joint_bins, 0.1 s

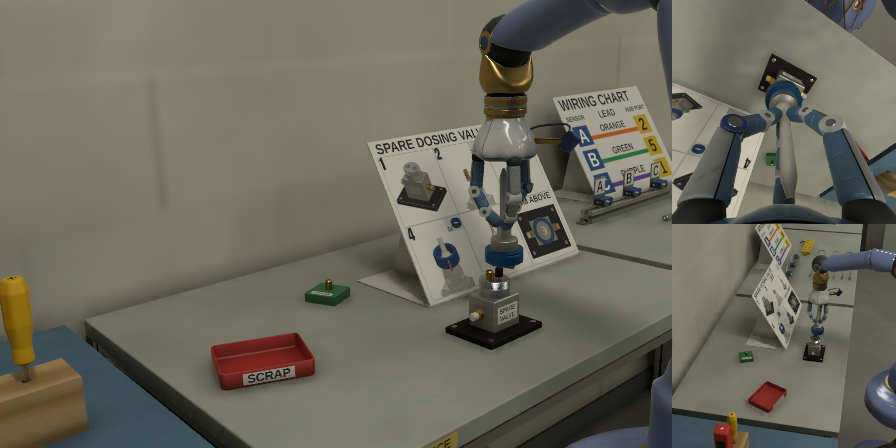R joints 46 9 6 98 -1 72 -106, 372 -265 176, 0 0 -100, 41 91 0, 6, tips 0 -11 146, 11 6 147, -9 5 147. Torso joints 456. Camera 57 733 443, 50 -83 -25, -86 -51 -4

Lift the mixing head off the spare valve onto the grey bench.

134 125 124 132 129 127 118 13 128 128 128 128 128 128 128 128 128 128
